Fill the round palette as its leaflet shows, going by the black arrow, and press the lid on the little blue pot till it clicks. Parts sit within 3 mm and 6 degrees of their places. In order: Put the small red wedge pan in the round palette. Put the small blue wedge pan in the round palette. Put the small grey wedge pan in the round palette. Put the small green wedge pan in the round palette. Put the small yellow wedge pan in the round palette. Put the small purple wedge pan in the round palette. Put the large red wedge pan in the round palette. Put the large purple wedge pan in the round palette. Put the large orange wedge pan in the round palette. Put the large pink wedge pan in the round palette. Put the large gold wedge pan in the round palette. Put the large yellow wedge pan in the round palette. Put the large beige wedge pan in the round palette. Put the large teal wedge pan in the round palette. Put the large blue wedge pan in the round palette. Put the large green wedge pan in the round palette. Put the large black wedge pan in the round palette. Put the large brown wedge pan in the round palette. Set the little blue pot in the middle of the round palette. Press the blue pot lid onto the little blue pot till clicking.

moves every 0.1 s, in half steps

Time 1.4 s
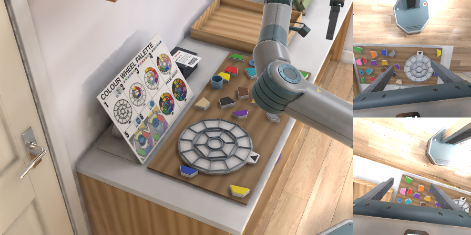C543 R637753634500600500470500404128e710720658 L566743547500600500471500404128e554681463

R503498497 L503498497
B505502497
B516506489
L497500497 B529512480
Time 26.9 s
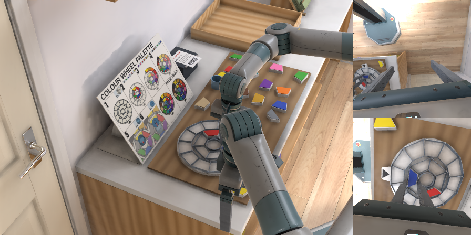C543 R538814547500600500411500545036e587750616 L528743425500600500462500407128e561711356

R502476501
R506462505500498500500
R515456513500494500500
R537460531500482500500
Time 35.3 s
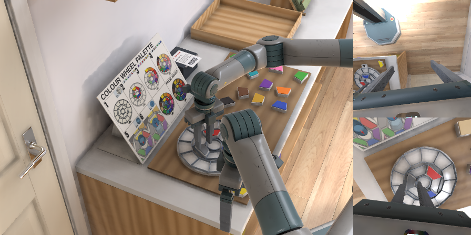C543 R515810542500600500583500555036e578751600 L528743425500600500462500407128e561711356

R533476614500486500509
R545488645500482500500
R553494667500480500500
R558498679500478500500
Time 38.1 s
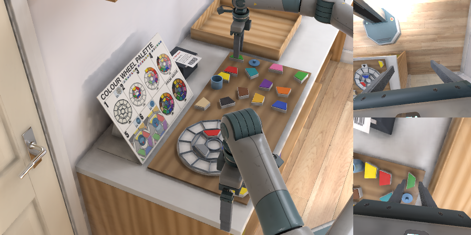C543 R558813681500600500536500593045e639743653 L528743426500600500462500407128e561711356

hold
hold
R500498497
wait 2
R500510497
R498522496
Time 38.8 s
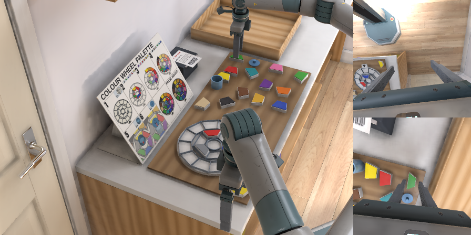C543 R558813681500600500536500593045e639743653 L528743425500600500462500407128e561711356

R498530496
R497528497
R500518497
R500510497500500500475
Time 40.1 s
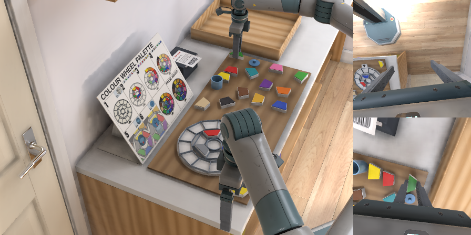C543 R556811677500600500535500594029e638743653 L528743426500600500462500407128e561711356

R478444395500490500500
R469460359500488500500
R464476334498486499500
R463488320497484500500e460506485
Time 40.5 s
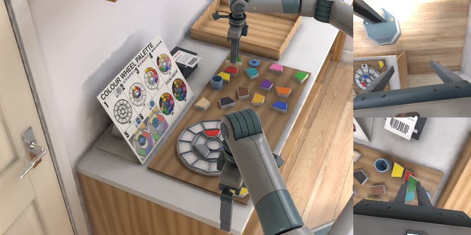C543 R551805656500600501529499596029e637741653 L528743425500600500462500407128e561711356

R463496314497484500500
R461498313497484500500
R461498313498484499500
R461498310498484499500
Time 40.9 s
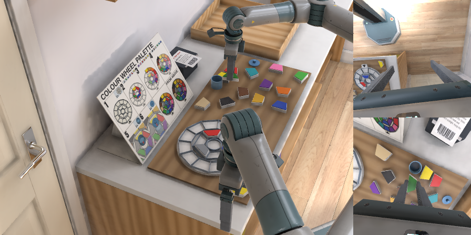C543 R546805631500600501522499598029e629743649 L528743425500600500462500407128e561711356

R461500310498484499500
R462498309497484500500
R464498310499484502500
R465496309499484502500
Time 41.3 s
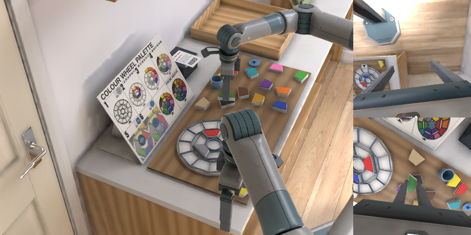C543 R538805598500600500512500599029e614746641 L528743425500600500462500407128e561711356

R464496310500484500500
R465496311500484500500
R467496313500484500500
R465498314499484502500
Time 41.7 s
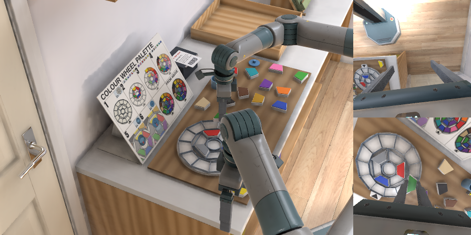C543 R532805569500600501503499600029e597748627 L528743425500600500462500407128e561711356

R466498317497484500500
R467498331497486500500
R471498351499488502500
R479506388499490502500
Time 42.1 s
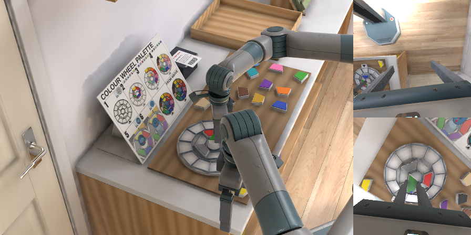C543 R527805543501600500496500600029e582749609 L528743425500600500462500407128e561711356

R488514424
R495524459
R498528480
R501526493
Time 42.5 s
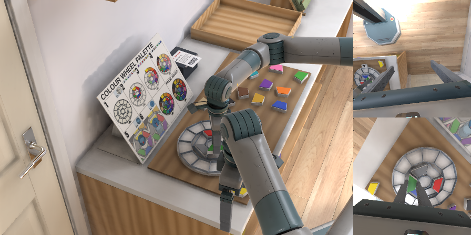C543 R525809535500600500494500600029e578750601 L528743425500600500462500407128e561711356

R501518498
R502510501
hold
hold
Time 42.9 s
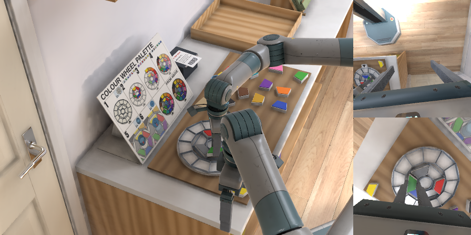C543 R525811535500600500494500600029e579752601 L528743425500600500462500407128e561711356

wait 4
R503498503
hold
hold
R504498501
hold
hold
hold
R500506503
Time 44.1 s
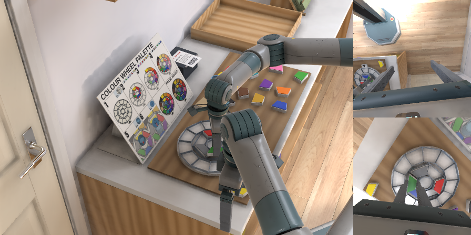C543 R525811535500600500494500600029e579752601 L528743425500600500462500407128e561711356

R500512503
R500522503
R500524503
R502520501
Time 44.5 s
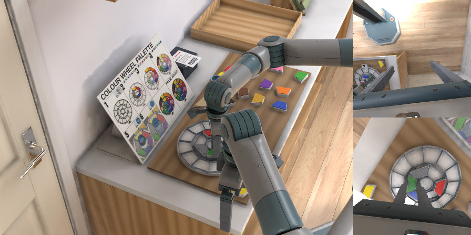C543 R525814536500600500494500600029e579754601 L528743425500600500462500407128e561711356

hold
hold
hold
R502500501500498500515
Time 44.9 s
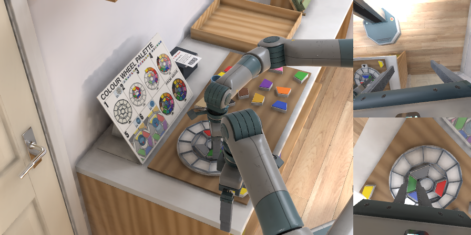C543 R525815536500600500494500600029e579754601 L528743425500600500462500407128e561711356

R502500501500498500507
hold
R503498500
R503490500
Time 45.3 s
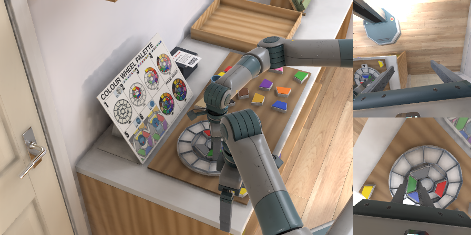C543 R525815536500600500493500600036e579754601 L528743425500600500462500407128e561711356

R502476501
R504460495500502500500
R507448485500504500500
R519450461500510500500
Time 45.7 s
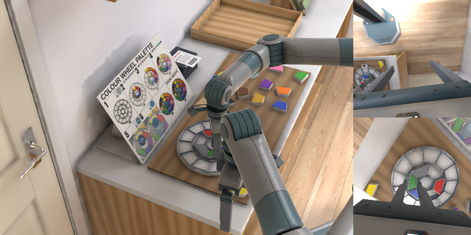C543 R525810534500600500494500600036e579752601 L528743425500600500462500407128e561711356

R531460429500520500500
R548476394500528500509e468480442
R560492363500536500500e462484421
R568506351500540500500e462494408
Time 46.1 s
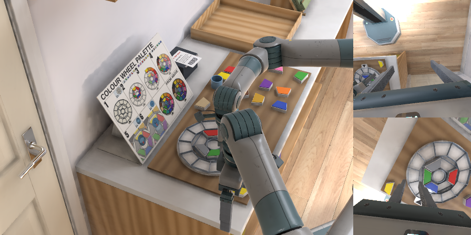C543 R531806521500600500507500600045e574749593 L528743425500600500462500407128e561711356

R569518352500540500500
R561524374500534500500
R546530405500526500500
R530530439
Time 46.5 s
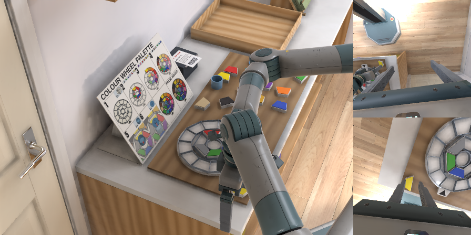C543 R541810499500600501527499596045e570751579 L528743425500600500462500407128e561711356

R517524467497508500500
R509514486497504500500
R504508495
hold
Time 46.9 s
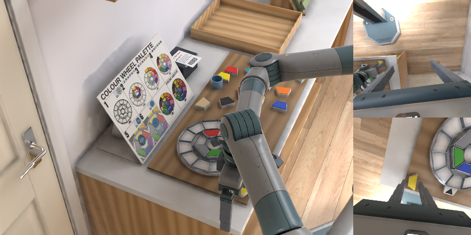C543 R542813496500600500530500595045e570754576 L528743425500600500462500407128e561711356

hold
hold
hold
R503510503
R502520504
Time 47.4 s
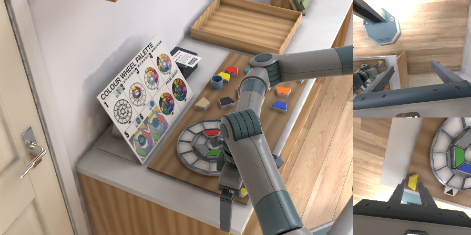C543 R542814496500600500530500595045e570754576 L528743425500600500462500407128e561711356

R502526504
R502524504
R503516503
R503508500500500500475
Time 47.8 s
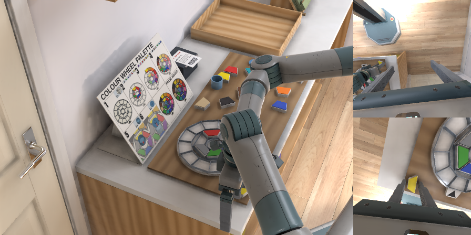C543 R542818496500600500530500595040e571756576 L528743425500600500462500407128e561711356

R503502500
R503500500
hold
R503498500
R503486500
R503470503
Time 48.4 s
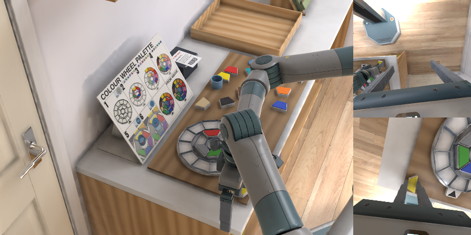C543 R542817496500600500530500595029e571757576 L528743425500600500462500407128e561711356

R499452510500494500500
R494444523500484500500
R478446552500464500500
R462456580500444500500
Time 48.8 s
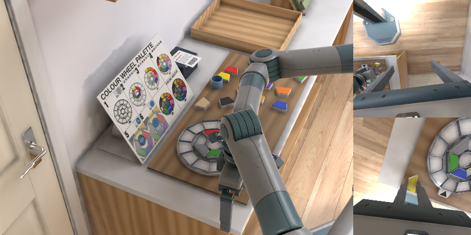C543 R540809500500600500519500598029e570752579 L528743425500600500462500407128e561711356

R446470611500422500500
R436482632500408500500
R430490645500398500500
R428494651499392502500
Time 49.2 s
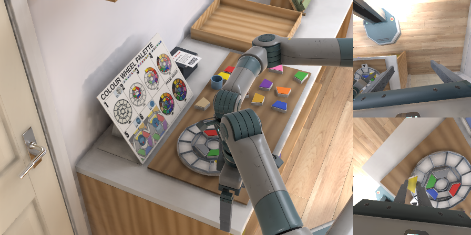C543 R530807520501600500471500596029e573745591 L528743425500600500462500407128e561711356

R425494654499390502500
R427496653500392503500
R431498641500402503500
R442498621502414501500
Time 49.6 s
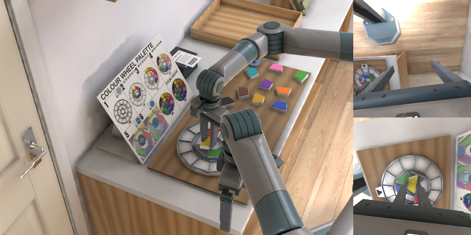C543 R519807541500600499428501570029e577741604 L528743425500600500462500407128e561711356

R458500590502436501500
R474504559502458501500
R487512531
R496520515502490501500
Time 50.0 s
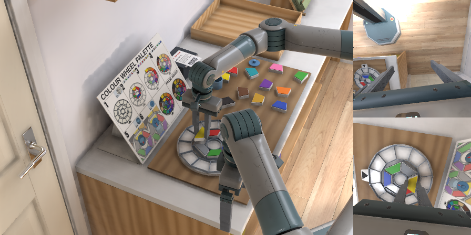C543 R514807552500600500412500547029e579739607 L528743425500600500462500407128e561711356

R500522506
R503518503
R502510501500498500500
hold
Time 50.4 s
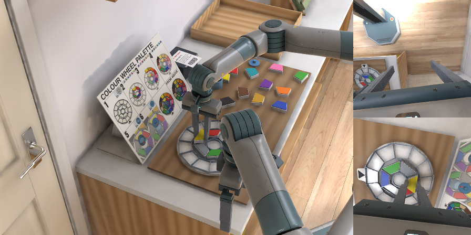C543 R513811553500600500411500545029e579741607 L528743425500600500462500407128e561711356

hold
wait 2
R504504501
R506510502
R506520502
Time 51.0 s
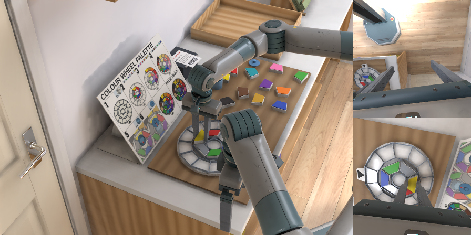C543 R513812553500600500410500545029e579741607 L528743425500600500462500407128e561711356

R504522501
R502518501
hold
hold
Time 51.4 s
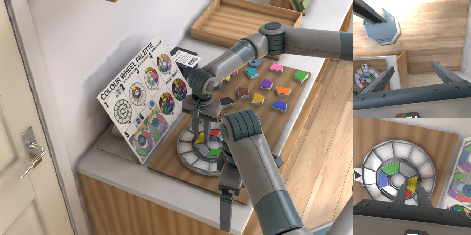C543 R514815553500600500410500545029e580743607 L528743425500600500462500407128e561711356

hold
hold
R503500500499500502515
R503500500500500500507
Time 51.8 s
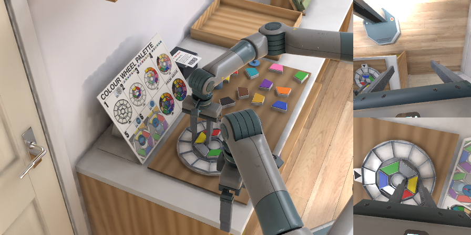C543 R514815553500600500410500545043e580743607 L528743425500600500462500407128e561711356

R503496500
R503484503
R503470503
R506460505499502502500
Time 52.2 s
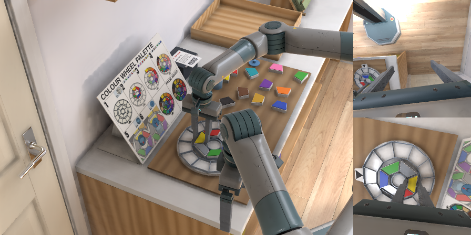C543 R514814553500600500410500545036e580743607 L528743425500600500462500407128e561711356

R511458509499506502500
R531466526500518500500
R555476546500532500509
R587486573500552500500
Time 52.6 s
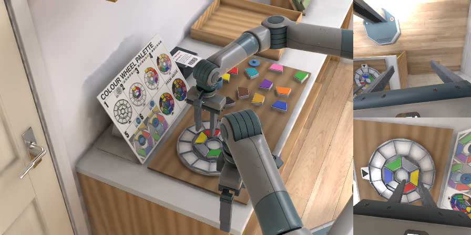C543 R518808557500600500416499554045e582740612 L528743425500600500462500407128e561711356

R614494598500568500500
R634498615498580499500
R641502624498586499500
R635508619498582499500
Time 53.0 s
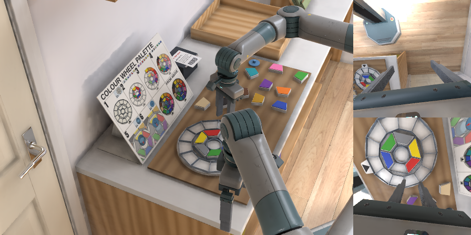C543 R538808575499600500445499584045e598741630 L528743425500600500462500407128e561711356

R623514606500576497500
R595522583500558497500
R566526558500542497500
R539524535
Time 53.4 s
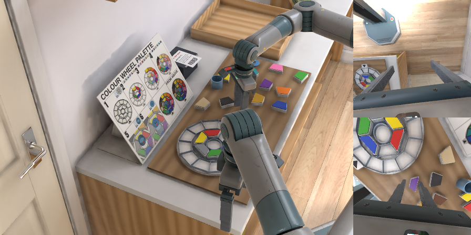C543 R552811587499600500473500596045e616744643 L528743425500600500462500407128e562711356

R520518517
R509510508
R504504501500502500500
hold
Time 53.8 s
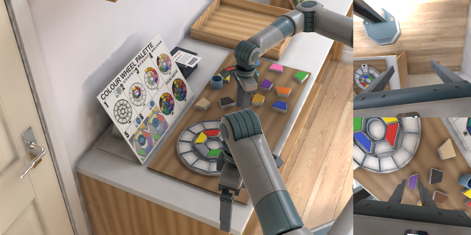C543 R553813589500600500476500597045e618745644 L528743425500600500462500407128e561711356

R503500500
hold
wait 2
R500510503
R500522503
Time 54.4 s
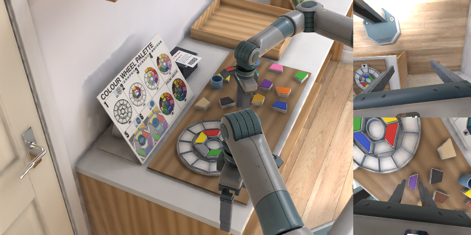C543 R553814589500600500476500597045e618745644 L528743425500600500462500407128e561711356

R500528503
R500526503
R500516503
R500508503500500500475
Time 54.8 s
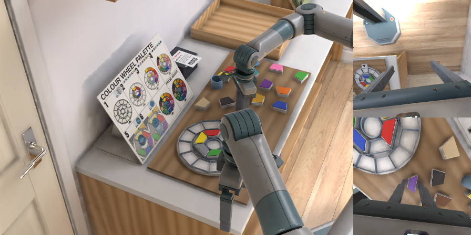C543 R553818589500600500476500597042e619747644 L528743425500600500462500407128e561711356

hold
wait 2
R502498501
R503484500
R501468498500502500500
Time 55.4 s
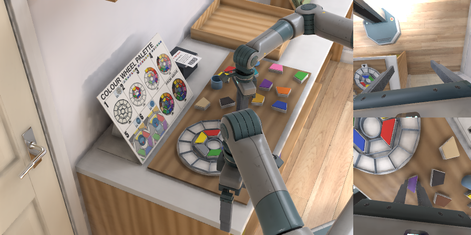C543 R553818589500600500476500597029e619747643 L528743425500600500462500407128e561711356

R498452493500508500500
R490444484500518500500
R480446462500538500500
R469456440500560500500
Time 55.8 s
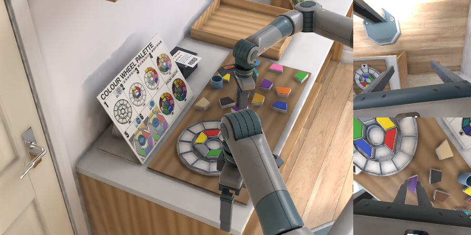C543 R552811588500600500482500598029e616744643 L528743425500600500462500407128e561711356

R457468417500582500500
R447480401500598500500
R442490391500608500500
R442496389502612501500
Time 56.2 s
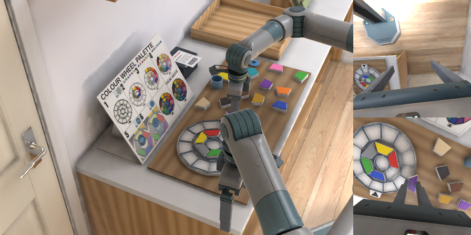C543 R544806573501600500532500595029e603745633 L528743425500600500462500407128e561711356

R446500397502606501500
R454504409502594501500
R468512432499572502500
R482520453499550502500
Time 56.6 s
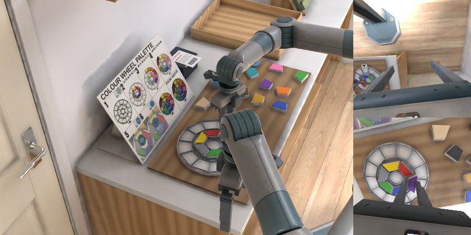C543 R536807558501600500575499566029e592748621 L528743425500600500462500407128e561711356

R492522475499528502500
R499518489
hold
hold
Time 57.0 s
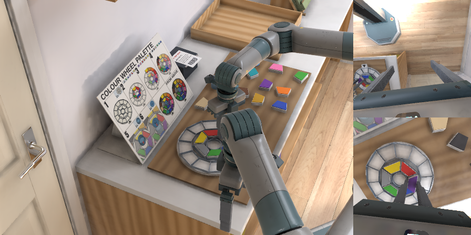C543 R534810555500600500583500556029e590751619 L528743425500600500462500407128e561711356

hold
hold
R504508501e498498499
R504516501
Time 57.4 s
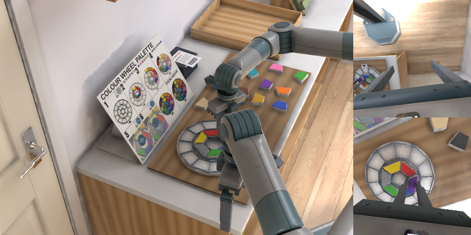C543 R535811555500600500583500556029e590751619 L528743425500600500462500407128e561711356

R504524501
R503526500
R503520500
hold
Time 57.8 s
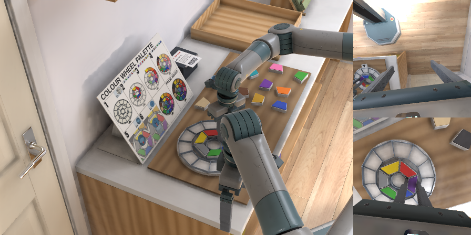C543 R535815555500600500583500556029e591752619 L528743425500600500462500407128e561711356

hold
hold
R502502501500502500514
R502502501500502500507
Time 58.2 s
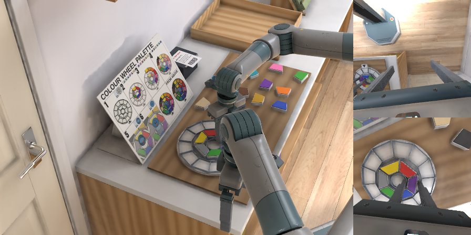C543 R535815555500600500583500556043e591753619 L528743425500600500462500407128e561711356

hold
R504498501500500500500
R504492501
R503478500
R502464501
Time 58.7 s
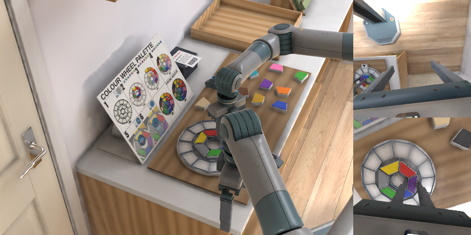C543 R535814555500600500583500555036e591752619 L528743425500600500462500407128e561711356

R502458504
R506462521500496500500
R510472545500492500500
R520482579500486500516
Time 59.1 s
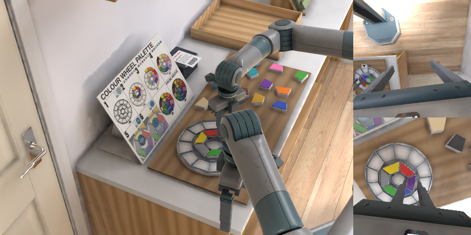C543 R535809557500600500582500557036e591749621 L528743425500600500462500407128e561711356

R529490615500480500500
R535496645500474500500
R537498664500472500500
R536500671500470500500
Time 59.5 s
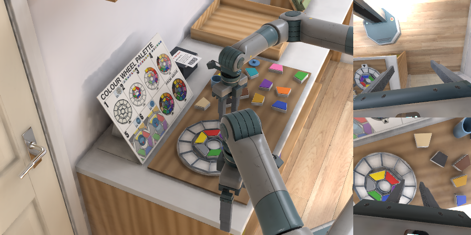C543 R539808577500600500575500566052e603747633 L528743425500600500462500407128e561711356

R535498673500468500500
R534498675500468500500
R535498676500468500500
R534498677500468500500
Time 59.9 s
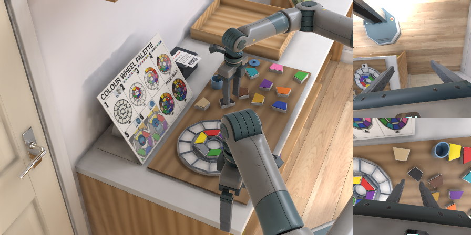C543 R544808600500600500564500577052e619744645 L528743425500600500462500407128e562711356

R535500679500468500500
R537500680502468501500
R540500680502468501500e574478533
R538500670502470501500
